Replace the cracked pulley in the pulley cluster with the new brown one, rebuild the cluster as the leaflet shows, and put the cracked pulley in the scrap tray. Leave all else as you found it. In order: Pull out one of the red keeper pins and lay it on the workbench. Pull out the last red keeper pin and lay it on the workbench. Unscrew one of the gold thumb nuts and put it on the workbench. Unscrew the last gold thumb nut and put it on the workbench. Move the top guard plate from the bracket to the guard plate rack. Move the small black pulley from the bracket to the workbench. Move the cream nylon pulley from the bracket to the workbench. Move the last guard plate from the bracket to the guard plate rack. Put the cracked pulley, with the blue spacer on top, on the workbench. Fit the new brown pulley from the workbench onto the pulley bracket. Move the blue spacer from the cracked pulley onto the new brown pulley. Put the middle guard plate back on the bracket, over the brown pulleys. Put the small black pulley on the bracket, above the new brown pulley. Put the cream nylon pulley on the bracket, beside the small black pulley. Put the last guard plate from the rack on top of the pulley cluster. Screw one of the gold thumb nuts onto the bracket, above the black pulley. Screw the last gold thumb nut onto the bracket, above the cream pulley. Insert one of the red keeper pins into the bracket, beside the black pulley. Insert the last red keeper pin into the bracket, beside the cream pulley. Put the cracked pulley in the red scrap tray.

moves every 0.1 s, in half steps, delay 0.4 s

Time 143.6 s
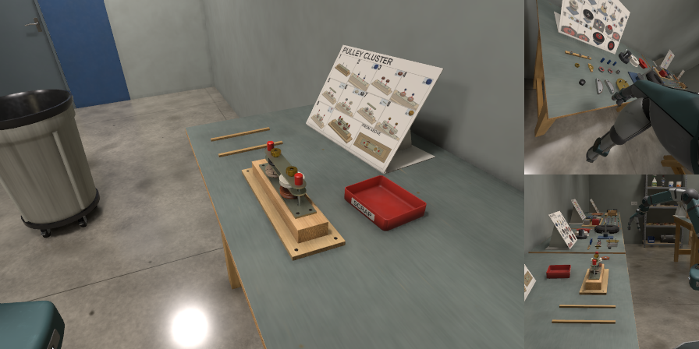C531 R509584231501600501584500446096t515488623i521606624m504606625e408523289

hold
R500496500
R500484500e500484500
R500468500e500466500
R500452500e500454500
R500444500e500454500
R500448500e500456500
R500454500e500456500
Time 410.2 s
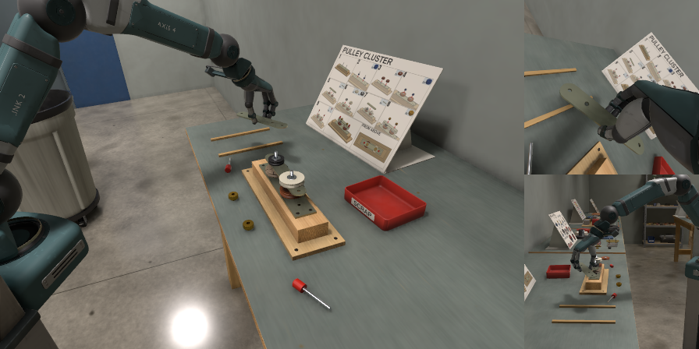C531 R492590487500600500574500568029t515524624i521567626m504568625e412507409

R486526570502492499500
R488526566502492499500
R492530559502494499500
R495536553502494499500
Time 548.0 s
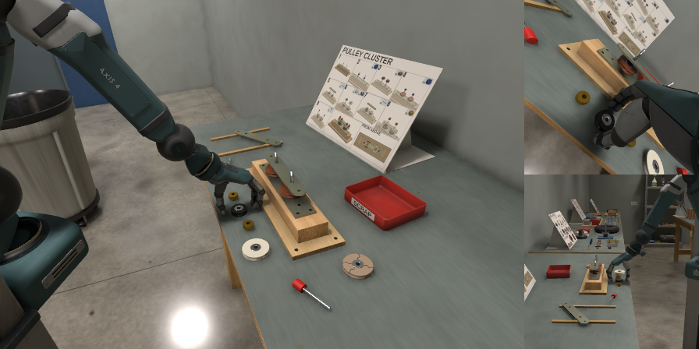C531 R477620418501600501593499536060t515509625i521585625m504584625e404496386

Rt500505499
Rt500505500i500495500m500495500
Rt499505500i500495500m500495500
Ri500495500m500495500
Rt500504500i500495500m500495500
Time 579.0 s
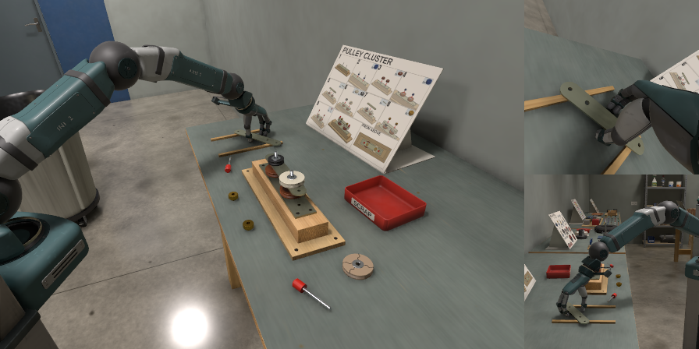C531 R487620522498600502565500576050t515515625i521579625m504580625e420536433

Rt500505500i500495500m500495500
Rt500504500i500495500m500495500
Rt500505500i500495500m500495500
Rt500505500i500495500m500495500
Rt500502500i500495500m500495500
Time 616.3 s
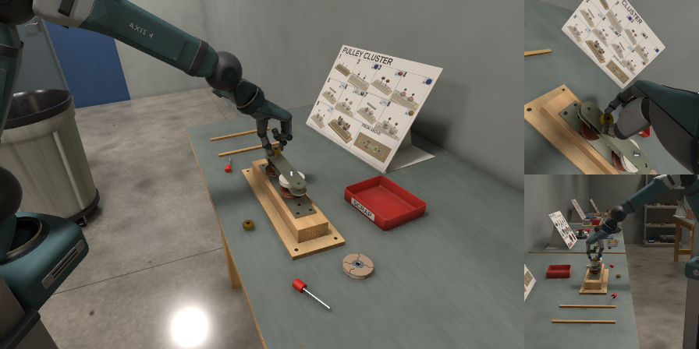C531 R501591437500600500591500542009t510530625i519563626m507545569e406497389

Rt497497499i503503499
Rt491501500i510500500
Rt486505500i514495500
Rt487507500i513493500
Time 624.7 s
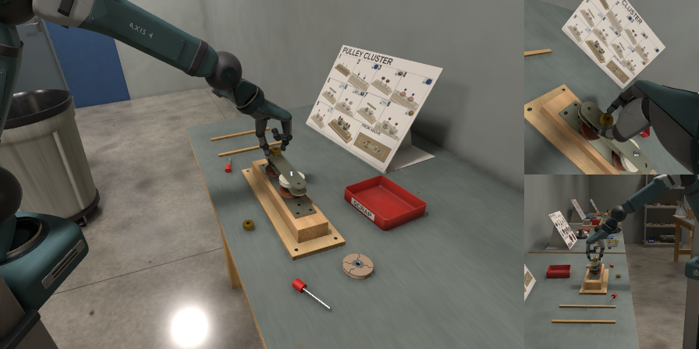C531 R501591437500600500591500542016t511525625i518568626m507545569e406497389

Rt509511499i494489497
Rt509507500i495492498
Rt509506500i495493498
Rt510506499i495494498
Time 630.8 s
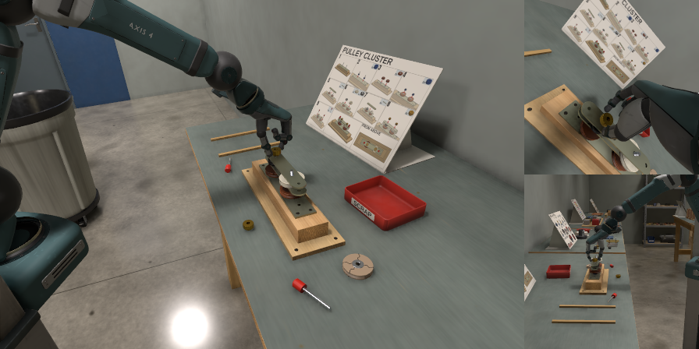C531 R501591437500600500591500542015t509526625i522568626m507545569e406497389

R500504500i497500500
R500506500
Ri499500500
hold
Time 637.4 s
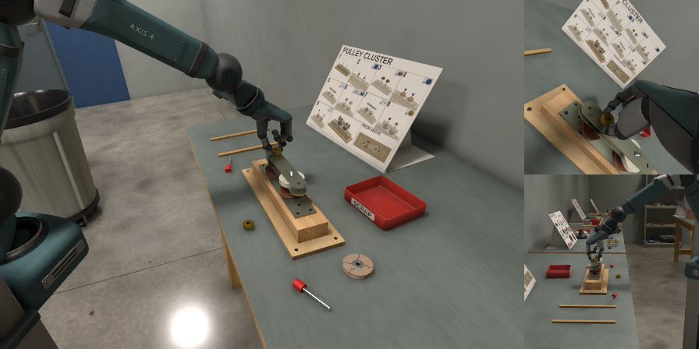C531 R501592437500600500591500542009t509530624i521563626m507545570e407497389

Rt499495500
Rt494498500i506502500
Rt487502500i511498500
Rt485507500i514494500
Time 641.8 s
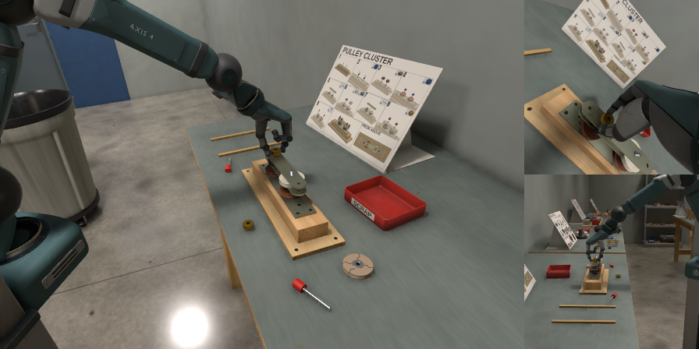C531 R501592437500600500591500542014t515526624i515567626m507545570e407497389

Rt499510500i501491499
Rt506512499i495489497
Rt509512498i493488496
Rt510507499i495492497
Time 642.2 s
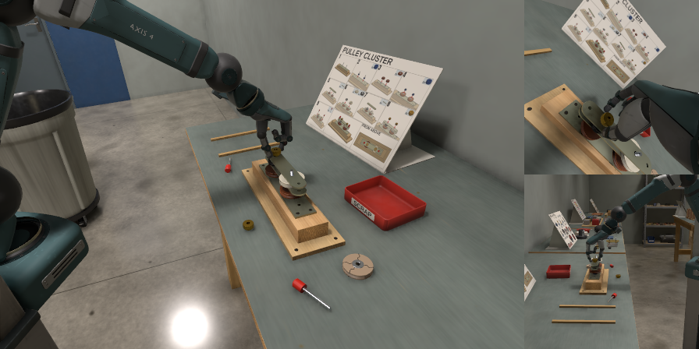C531 R501592437500600500591500542013t503527625i527566626m507545570e407497389

Rt511506499
Ri495492497
Rt511507498i494493497
Rt511508498i493492497
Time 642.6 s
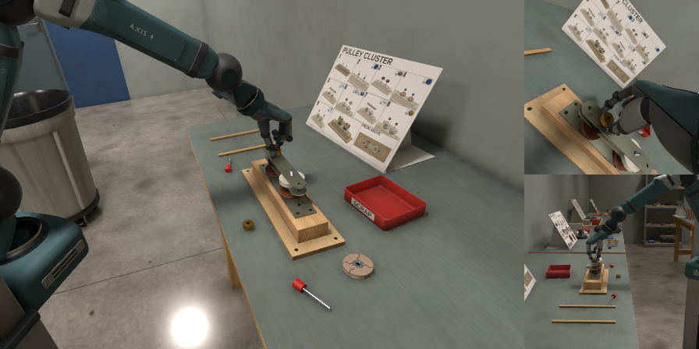C531 R501592437500600500591500542001t501535624i528558625m507545570e407497389

Rt512509497i493492496
Rt511510496
Rt510511496i496490496
Rt508512497i498489497
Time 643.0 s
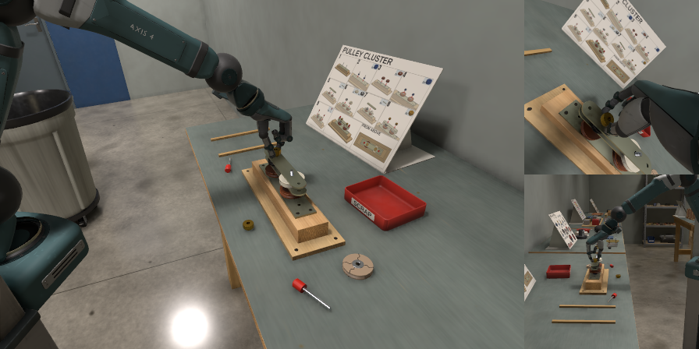C531 R501592437500600500591500542005t504532625i525560626m507545570e407497389

Rt503499500i498501500
Rt501496500i499504500
Rt500495500i500504500
Rt496497500i505502500
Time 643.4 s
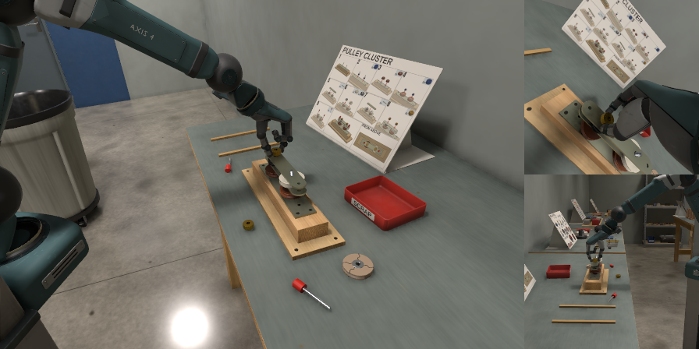C531 R502592437500600500591500542010t512529624i518564625m507545570e407497389

Rt489501500i510499500
Rt485506500i514495500
Rt487508500i512493500
Rt496509499i505492499
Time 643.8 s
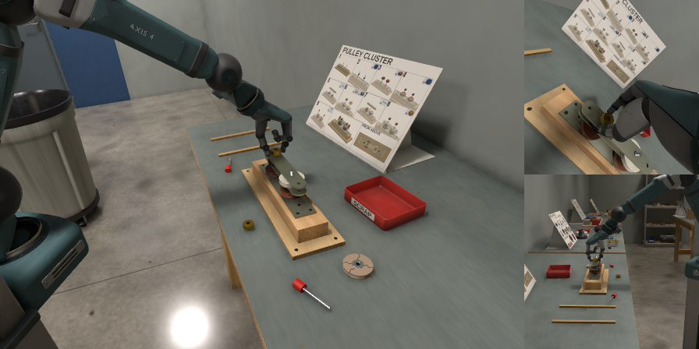C531 R501592437500600500591500542015t515526624i515567625m507545570e407497389

Rt504511499i497490498
Rt509512499i493488497
Rt510507500i494491498
Rt510507500i495492498
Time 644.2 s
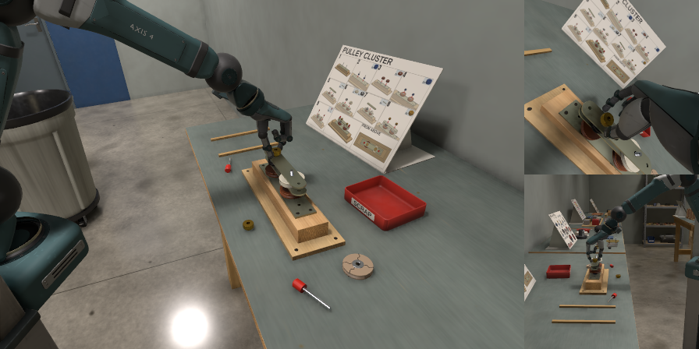C531 R501592437500600500591500542010t500529625i530564626m507545570e407497389

Rt511507499i495493497
Rt511507498i494492496
Rt512508497i494492496
Rt512509497i494492496
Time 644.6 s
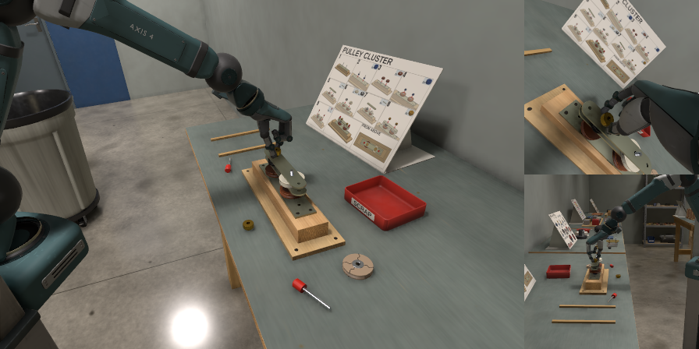C531 R501592437500600500591500542002t501535624i528558626m507545570e406497389

Rt511510497i494491497
Rt510511497i495490497
Rt509512497i497489497
Rt503499500i497500500
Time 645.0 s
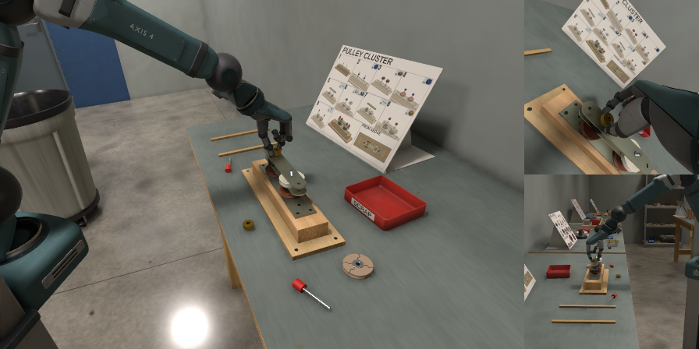C531 R501592437500600500591500542007t507531625i523562626m507545570e407497389

Rt502496500i499503500
Rt501495499i500504499
Rt498497499i503503499
Rt491500500i508501500
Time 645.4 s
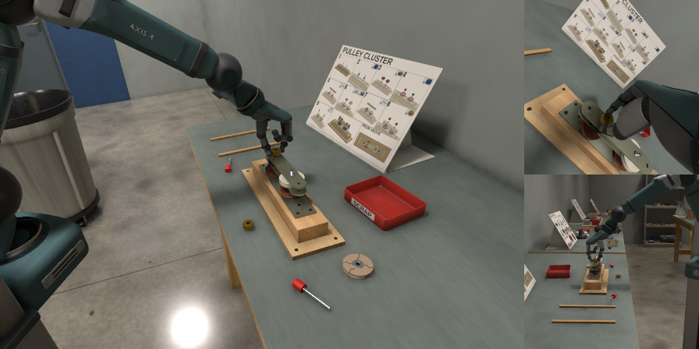C531 R501592437500600500591500542010t514529625i516564626m507545570e407497389

Rt486504500i513496500
Rt485507500i513493500
Rt492508500i507492500
Rt501510500i500491499
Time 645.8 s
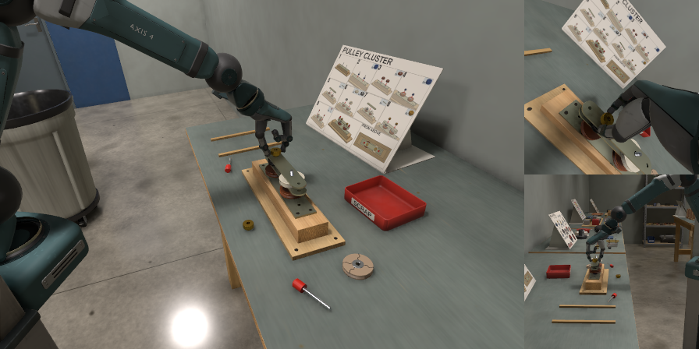C531 R501592437500600500591500542016t514525624i517568625m507545570e407497389

Rt508512499i495489498
Rt510512499i494489497
Rt510507499i495492497
Rt510506499i494492497
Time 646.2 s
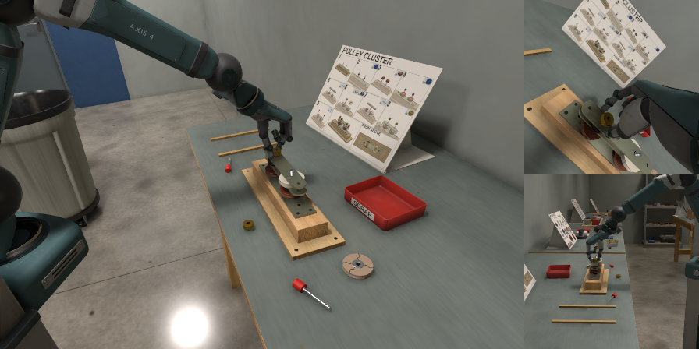C531 R501592437500600500591500542008t499530624i531562625m507545570e407497389

Rt511506499i494493497
Rt511507498i494493497
Rt512509497i494492496
Rt512510496i494491496
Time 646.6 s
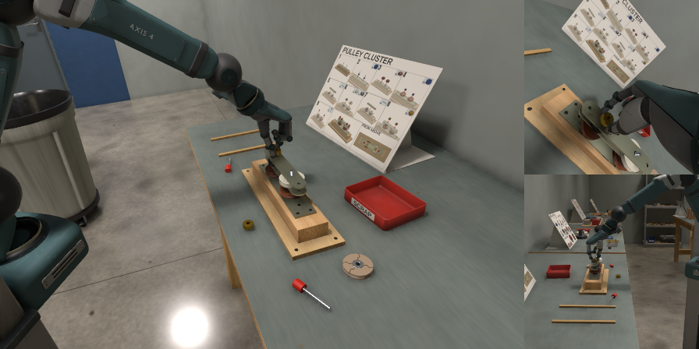C531 R501592437500600500591500542001t501535625i528558626m507545570e406497389

Rt511511496i495490496
Ri496489497
Rt507512497i498489497
Rt502498500i498502500
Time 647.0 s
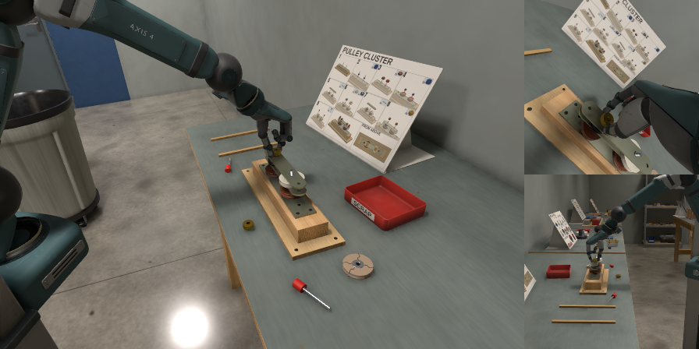C531 R501592437500600500591500542008t507531625i523562626m507545570e407497389

Rt501495500i500505500
Rt499495500i501504500
Rt494498500i506502500
Rt488502500i511498500
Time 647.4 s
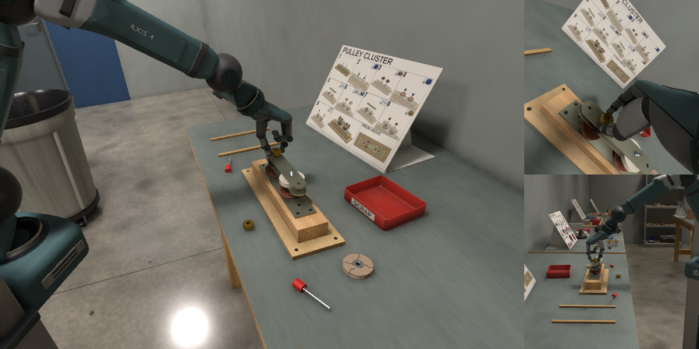C531 R501592437500600500591500542010t514529624i516564626m507545570e407497389

Rt486507500i514494500
Rt489508500i510493500
Rt497509500i503492499
Rt505511499i496489498
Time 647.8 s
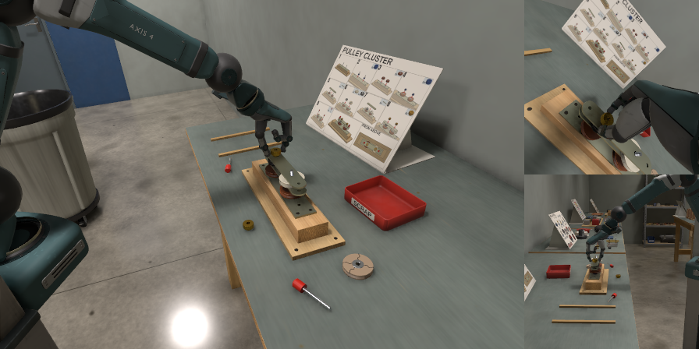C531 R501592437500600500591500542017t513525624i517568626m507545570e406497389

Rt509512498i493488496
Rt511507499i495491497
Ri495492497
Rt511507499i495493497
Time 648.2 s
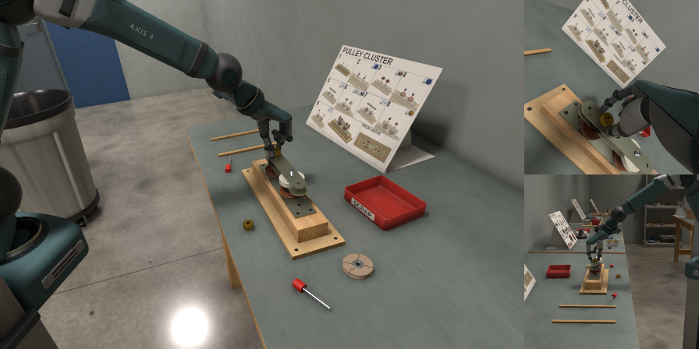C531 R501592437500600500591500542006t499532625i531561626m507545570e407497389

Rt511508498i494493497
Rt511508498i494492497
Rt512509497i494491496
Rt511510497i494491497
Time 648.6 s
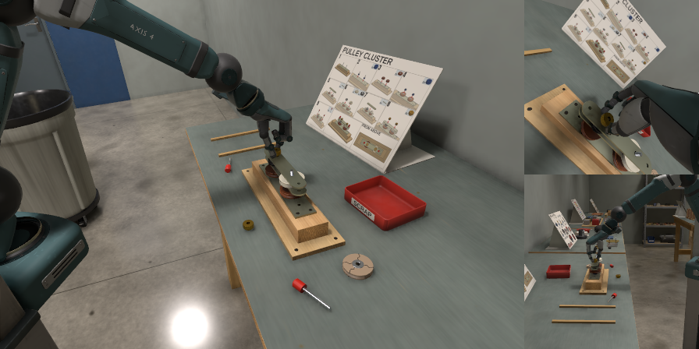C531 R501592437500600500591500542003t502534624i528558625m507545570e407497389

Rt510511496i495490496
Rt508512496
Rt503499500i498501500
Rt501496500i499504500
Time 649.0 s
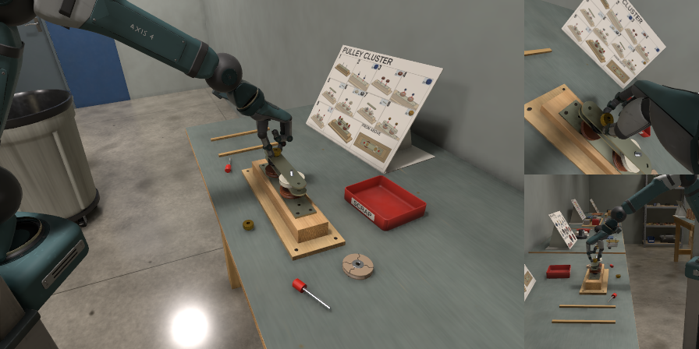C531 R501592437500600500591500542008t508530625i522562626m507545570e407497389

Rt500495500i500505500
Rt497497500i504503500
Rt491500500i510499500
Rt486505500i514495500
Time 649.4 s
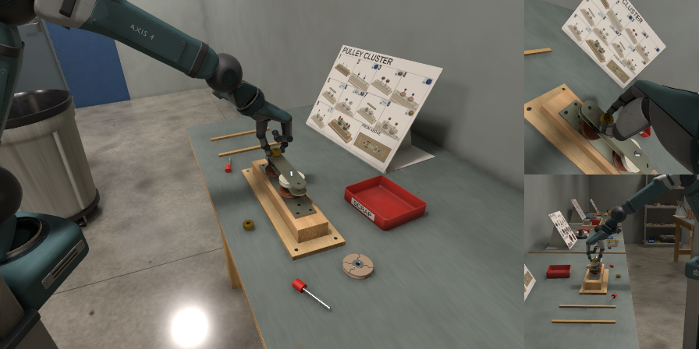C531 R502592437500600500591500542011t515529624i515564626m507545570e407497389

Rt486508500i512493500
Rt493509499i505492499
Rt502510499i498490498
Rt509512499i494488497
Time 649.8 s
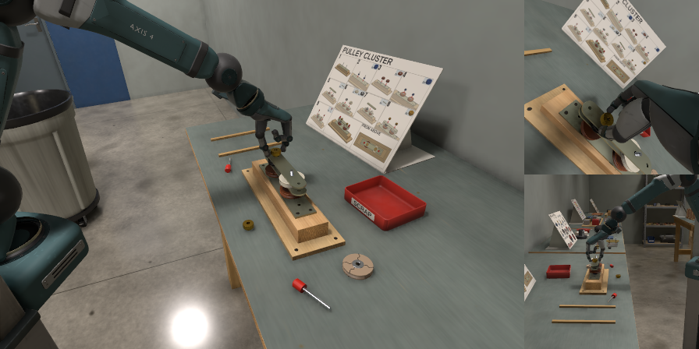C531 R501592437500600500591500542017t511525624i519568626m507545570e406497389

Rt511508500
Ri495492498
Rt511507499
Rt511507498i494492497
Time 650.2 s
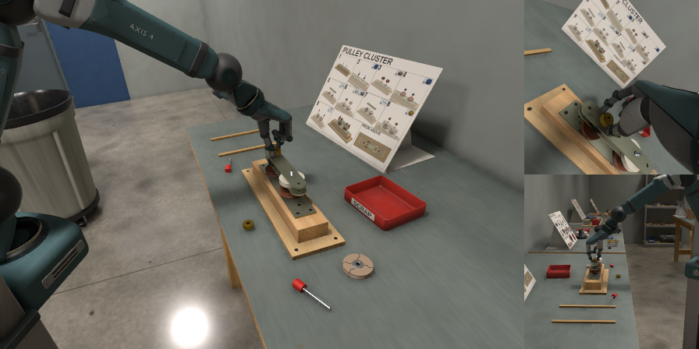C531 R501592437500600500591500542002t500535624i529558625m507545570e407497389

Rt512507497i494492496
Rt512508497i493492496
Rt512510497i494491496
Ri495490497
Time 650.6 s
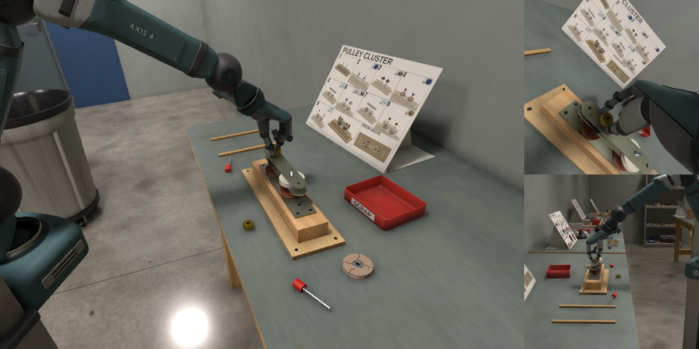C531 R501592437500600500591500542003t503534625i527559626m507545570e406497389

Rt509512497i496489497
Rt504500500i497501500
Rt502497499i498502499
Rt501495499i500504499
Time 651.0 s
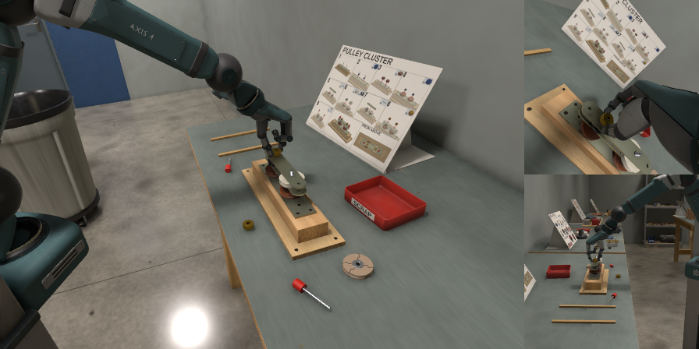C531 R502592437500600500591500542009t509530624i520563626m507545570e407497389

Rt499496500i502503500
Rt493499500i507501500
Rt487503500i512497500
Rt485507500i513494500
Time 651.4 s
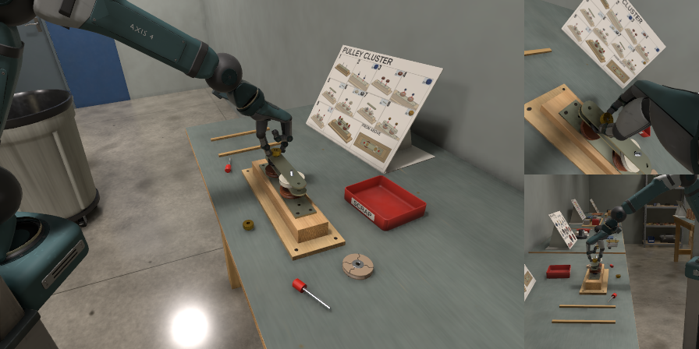C531 R501592437500600500591500542012t514528625i515566626m507545570e406497389

Rt491508500i509493500
Rt499510500i502491499
Rt507512499i496489498
Rt509512499i493488497
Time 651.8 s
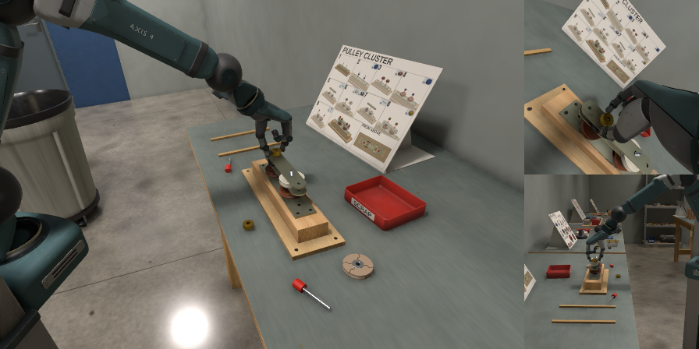C531 R501592437500600500591500542016t508525624i522567626m507545570e407497389

Rt510507500i494492498
Rt510506499
Rt511507499i495493497
Rt511508498i495492497
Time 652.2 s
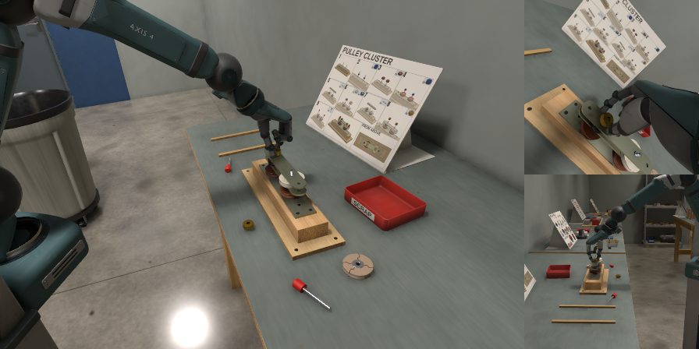C531 R501592437500600500591500542002t501535624i530558625m507545570e407497389

Rt511509497i494492496
Rt511509497i494492496
Rt511510496i494491496
Rt510511496i495490496
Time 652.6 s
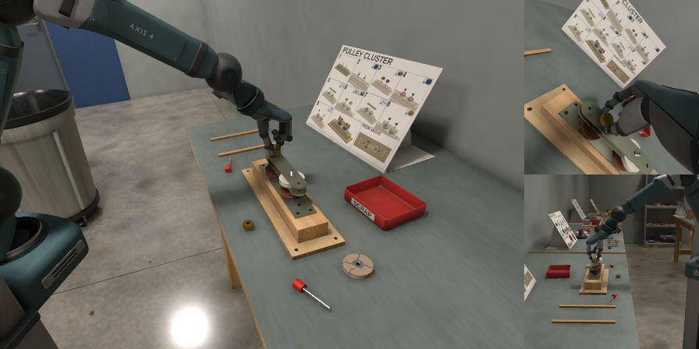C531 R501592437500600500591500542004t504533625i527559626m507545570e406497389

Ri497489497
Rt502499500i498501500
Rt500496500i500504500
Rt499495500i501504500
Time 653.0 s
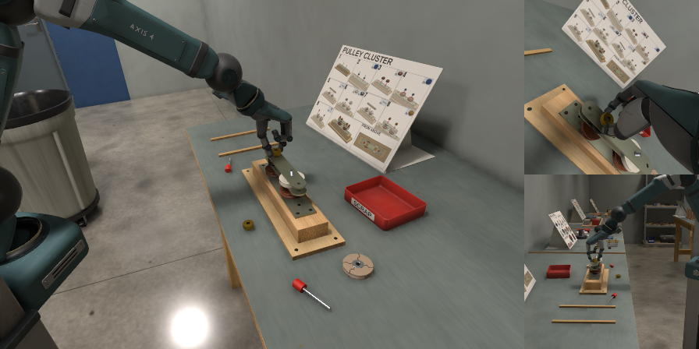C531 R501592437500600500591500542009t510530625i520563626m507545570e407497389

Rt495498500i505502500
Rt490501500i510499500
Rt486506500i513495500
Rt488507500i511493500
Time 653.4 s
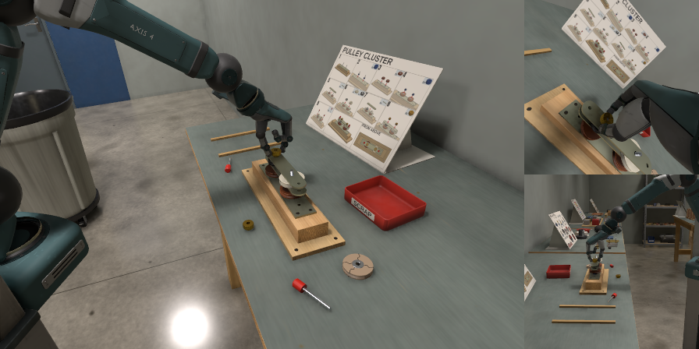C531 R501592437500600500591500542013t514527624i516566626m507545570e407497389

Rt496509499i504492499
Rt504511499i497490498
Rt509512499i493488497
Rt510507500i494491498
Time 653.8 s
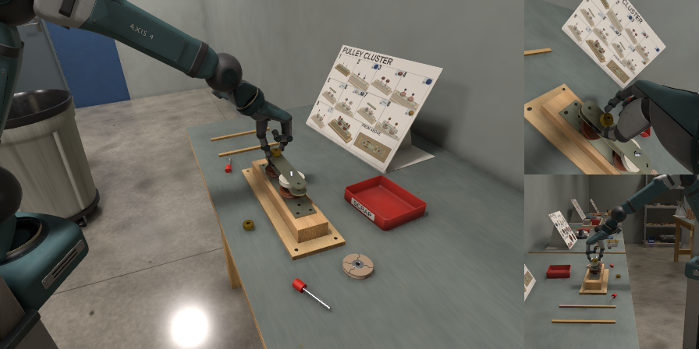C531 R501592437500600500591500542014t505526624i526566626m507545570e406497389

Rt510507500
Ri496492497
Rt509507499
hold
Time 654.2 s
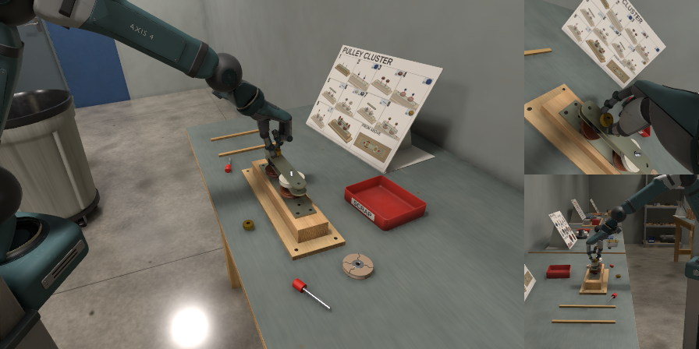C531 R501592437500600500591500542002t501535624i529558625m507545570e407497389

Rt509507499i496492497
hold
Rt509508499
hold
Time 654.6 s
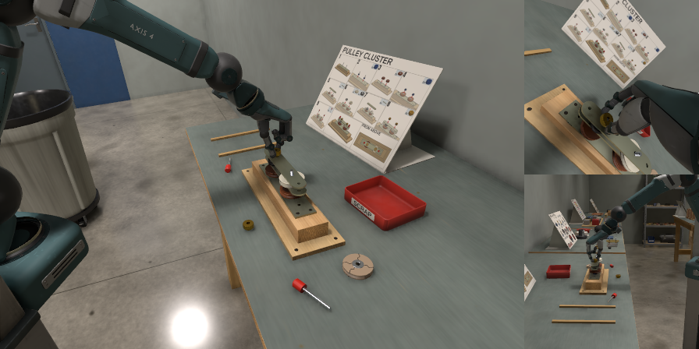C531 R501592437500600500591500542003t502534625i527559626m507545570e406497389

Rt507510498i497490496
Rt503505499i499495498
Rt499499499i502501499
Rt498496500i503504500
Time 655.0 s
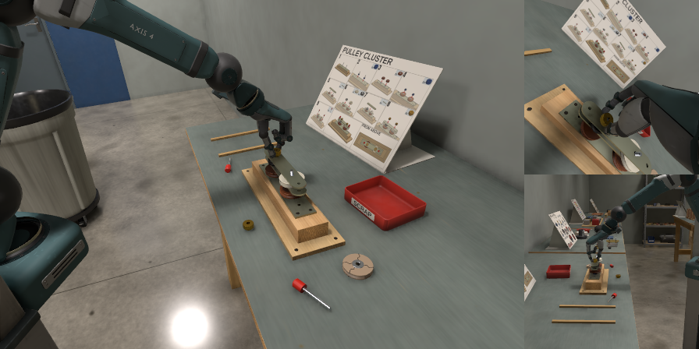C531 R501592437500600500591500542005t503533625i526560626m507545570e406497389

Rt501495500i500505500
Rt506494500i495506500
Rt510495500i490505500
Rt511496500i489503500
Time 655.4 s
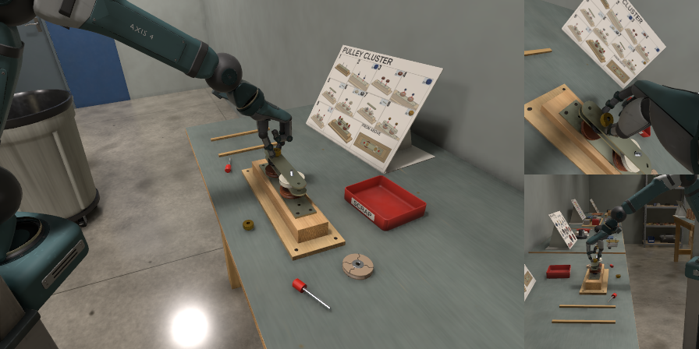C531 R501592437500600500591500542006t502532624i527561625m507545570e407497389

Rt499501500i501500500
Rt503499500i498501500m499499503
Rt503499500i497501500m499499504
Rt505505500i495499500
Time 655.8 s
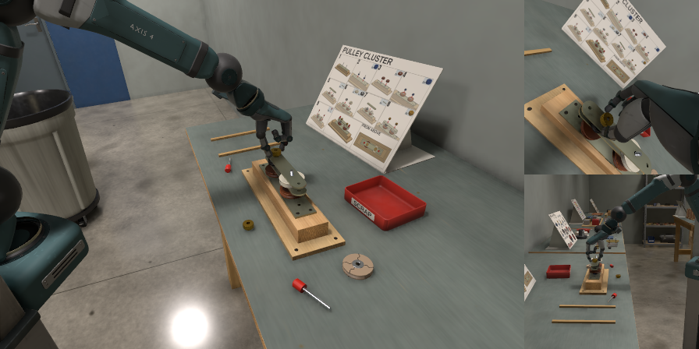C531 R501592437500600500591500542016t511525624i519568626m507545570e407497389

Rt502505500i497496500
Ri499494500
Rt500499500i500494500
Rt500501499i500497499
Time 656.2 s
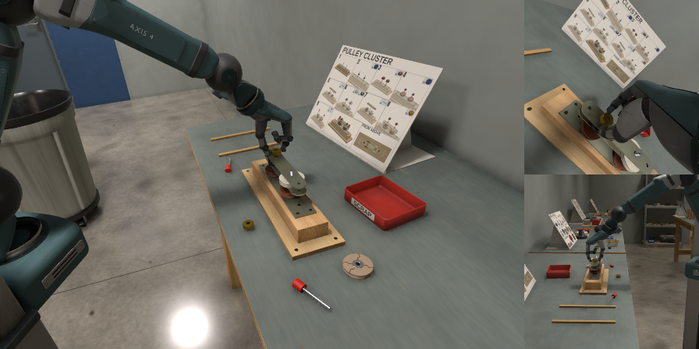C531 R501592437500600500591500542017t514525624i516569626m506544573e407497389

Rt501507499i501493498m500500499
Rt502513497i502489496m500500497
Rt502514496i502487496
Rm500500497
R500500500m500500497
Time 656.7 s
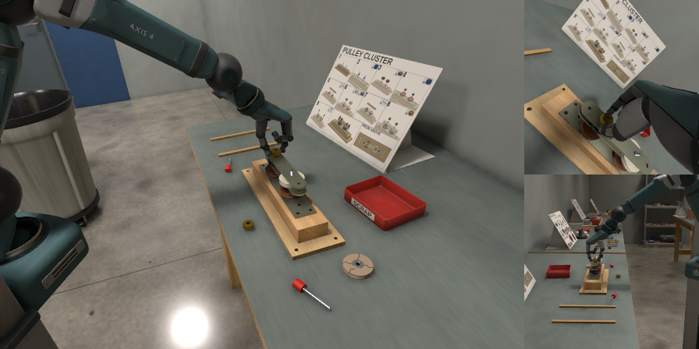C531 R501592437500600500591500542012t515527624i515565626m506544574e407497389

Rt501513497m500500497
Rm500500497
hold
Rm500500497
hold
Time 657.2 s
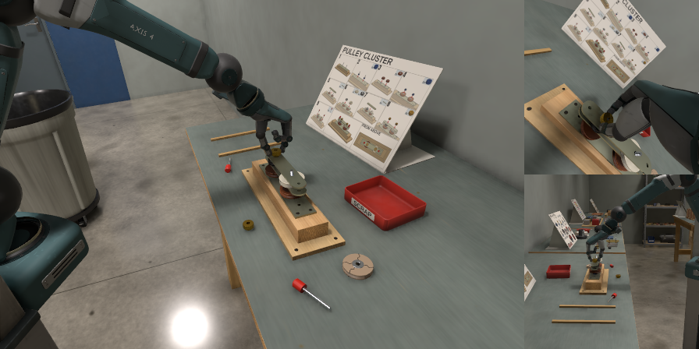C531 R501592437500600500591500542010t515529624i515564625m506544569e407497389

Rm500500497
hold
hold
Rm500501498
hold
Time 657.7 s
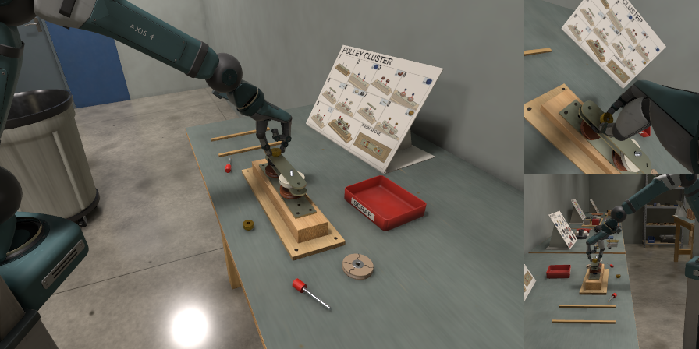C531 R501592437500600500591500542010t515529624i515564625m506544565e407497389

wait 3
Rt501509498i502491498m500500501
Rt500497500i500503500m500500502
Rt499495500i501505500m500500503
Rt494497500i505503500
Rt489501500i511499500m500500502
Rt486506500i514494500m500500502
Rt489508500i511493500
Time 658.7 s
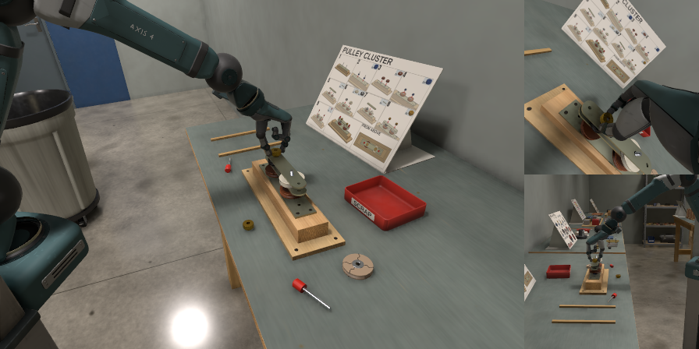C531 R501592437500600500591500542011t515529624i516565625m506545563e407497389

Rt496509500i503492499m500500502
Rt506512499i496489497
Rt511514498i493486496
Rt512509499i494490497
